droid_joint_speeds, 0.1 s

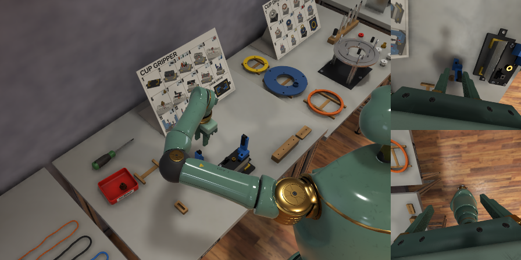R joints 143 84 -113 131 -119 129 -128, 330 -359 233, 0 0 -100, -77 -64 0, 110. L joints 107 62 -102 98 -118 102 -57, 495 358 122, 0 0 -100, -87 -49 0, 30. Torso joints 305. Base. Camera -325 598 1184, 62 -17 -76, -26 -97 0

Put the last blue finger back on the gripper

[0.00, -0.01, 0.00, -0.01, 0.00, -0.01, 0.00, 0.00, -0.02, -0.01, 0.00, -0.03, 0.00, -0.02, 0.00, 0.72, 0.000, 0.000, 0.000, 0.00]
